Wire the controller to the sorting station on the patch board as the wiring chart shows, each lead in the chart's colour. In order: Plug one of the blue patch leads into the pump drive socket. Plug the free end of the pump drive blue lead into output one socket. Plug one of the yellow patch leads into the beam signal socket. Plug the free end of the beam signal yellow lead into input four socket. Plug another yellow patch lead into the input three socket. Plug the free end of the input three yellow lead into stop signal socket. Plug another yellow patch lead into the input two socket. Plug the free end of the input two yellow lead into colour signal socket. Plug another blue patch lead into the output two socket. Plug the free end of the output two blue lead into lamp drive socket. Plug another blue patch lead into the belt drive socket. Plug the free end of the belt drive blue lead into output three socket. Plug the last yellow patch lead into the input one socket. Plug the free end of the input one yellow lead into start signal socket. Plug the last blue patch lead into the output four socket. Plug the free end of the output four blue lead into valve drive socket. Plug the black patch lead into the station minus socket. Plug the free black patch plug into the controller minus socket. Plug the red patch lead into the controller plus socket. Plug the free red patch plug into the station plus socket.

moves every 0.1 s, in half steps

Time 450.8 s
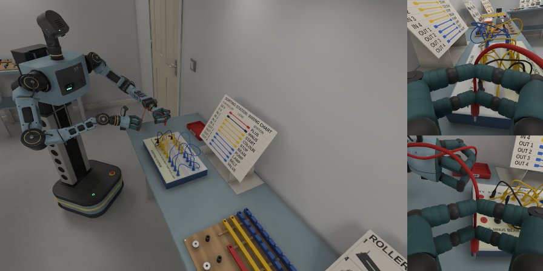C536 R425679512588527539544486411000t519496608i519507609m481506608r481493608e315671447 L457682528566509425425510435000t519505608i519494608m481494608r481507608e368673625

R516478477536534473500 L539530462474480519500
R516482477529530478500 L541524456
R514486480524522484500 L538516459
R509490484517516488500 L533510465
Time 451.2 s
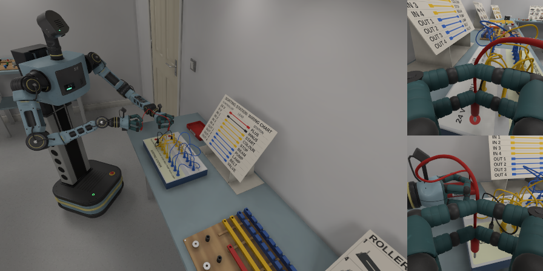C536 R428675508595510528529498404000t519496608i519507609m481506608r481493608e308683460 L465685521570506429428500430000t519505608i519494608m481494608r481507608e369675612

R505492491 L521506475
Rt500512489i500481481m500483484
Rt500510492i500484486m500487488r500514488 Li500518482m500517484r500483484
Rt500507494i500488490m500490492r500510492 Lt500490491i500515486m500513488r500486488
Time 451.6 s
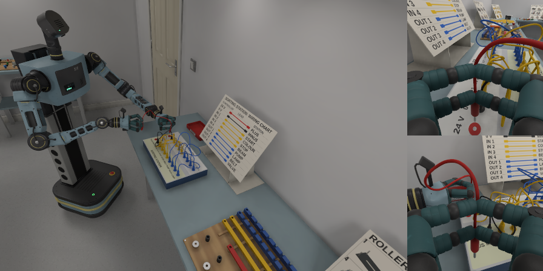C536 R429674507596507526526500403000t519496608i519507609m481506608r481493608e307685463 L467686518570507429429500430000t519505608i519494608m481494608r481507608e372673608

R497500500t500506496i500490492m500492494r500508494 Lt500492494i500511491m500510492r500490492
Lt500493495i500510493m500508494r500492494
Ri500489491
Rt500507495
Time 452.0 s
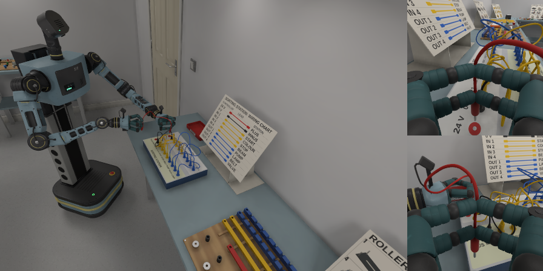C536 R429675507596507526526500403000t519496609i519507610m481506608r481493608e307685463 L467686518570507429429500430000t519505609i519494609m481494608r481507608e372673608

Li500510492
hold
hold
hold
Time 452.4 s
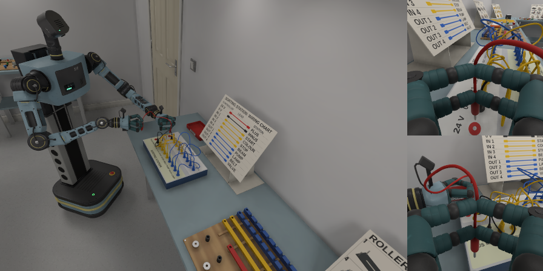C536 R429675507596507526526500403000t519496609i519507610m481506608r481493608e307686463 L467686518570507429429500430000t519505609i519494609m481494608r481507608e372673608

hold
hold
Rr500509493 L495508506
L490518510
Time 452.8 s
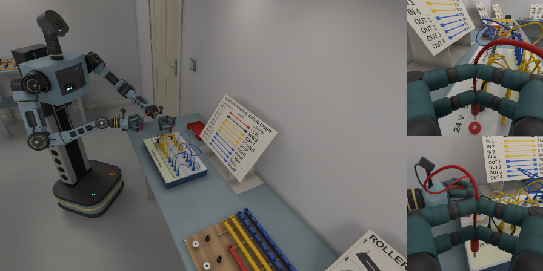C536 R429675507596507526526500403000t519496609i519507610m481506608r481493608e307685463 L467687519570507429429500430000t519505609i519494609m481494608r481507608e371673608

L493522507
L497518503
L501514499
L501512496
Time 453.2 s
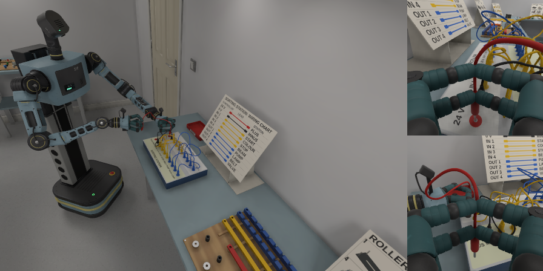C536 R429675507596507526526500403000t519496609i519507610m481506608r481493608e307685463 L467690519570507429429500430000t519505609i519494609m481494608r481507608e372673609

L499510499
L496506502
L490504507
L486506512
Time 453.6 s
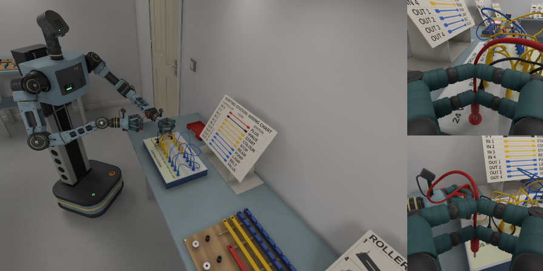C536 R429675507596507526526500403000t519496609i519507610m481506608r481493608e307685463 L466692519570507429429500430000t519505609i519494609m481494608r481507608e372673608

L488510510t500492493i500512490m500510491r500490491
L492516509t500490492i500514488m500512489r500488489
L495520506t500489491i500516486m500514487r500486487
L496522504t500488490i500517484m500516485r500484485
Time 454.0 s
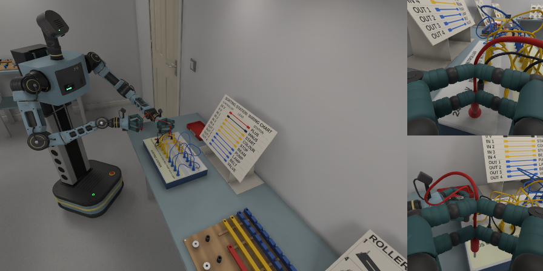C536 R429675507596507526526500403000t519496609i519507610m481506608r481493608e307685463 L465693520570506429429500430000t519505609i519494609m481493608r481507608e371674610

L496524504t500487488i500519481m500517483r500483483
L496528504i500519480m500518481r500482481
hold
Lr500482482
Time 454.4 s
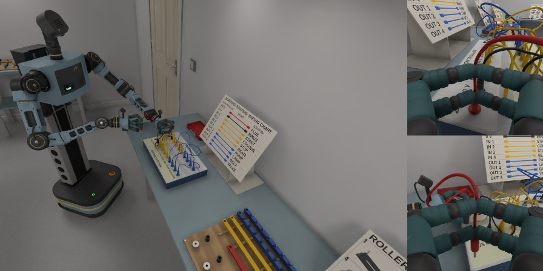C536 R428674507596507526526500403000t519496609i519507610m481506608r481493608e307685463 L465694520570506429429500430000t519505609i519494609m481493609r481507608e371673609

hold
hold
L499522504
L499524504
hold
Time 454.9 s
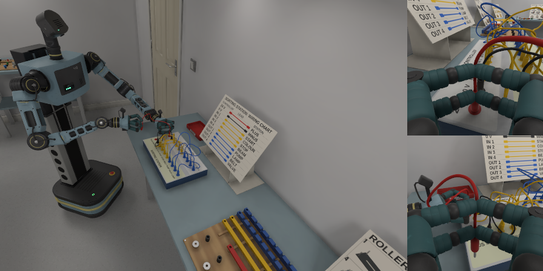C536 R428674507596507526526500403000t519496609i519507610m481506608r481493608e307685463 L465694520570505429429500430000t519505609i519494609m481493609r481507608e371673609

L497526503
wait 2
L499516504
L499508504
L499502504
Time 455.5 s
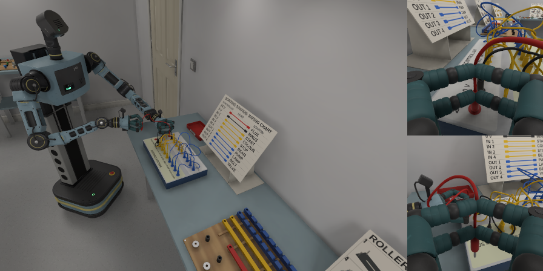C536 R429675507596507526526500403000t519496609i519507610m481506608r481493608e307685463 L465694520570507429429500430000t519505609i519494609m481493609r481507608e371673609

L497496503
L497496503
Li500519481m500518482
L497498503t500492492i500514487m500513487r500487487
Lt500502498i500502496m500502496r500498496
